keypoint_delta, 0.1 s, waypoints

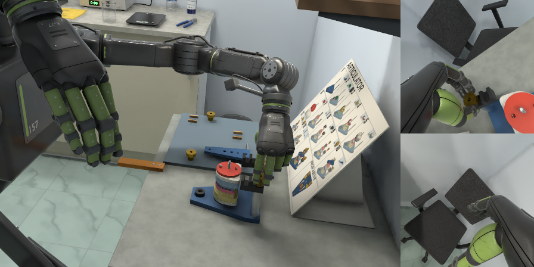R -128 266 457, 0 100 0, 73 0 -68, 96, tips 15 -12 123, 21 106 124, 4 106 125, -13 107 122, -28 104 102. L 167 522 749, -1 100 -2, 10 2 100, 19, tips 18 -29 124, 24 -63 126, 5 -63 125, -10 -43 56, -22 -42 51. Base. Camera 645, 3 49 87, 100 -7 0

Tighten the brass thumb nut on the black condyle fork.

R500500500 L499499498501501513500501490t500506501i499493500m500493500r500501502l500500500 B500500500
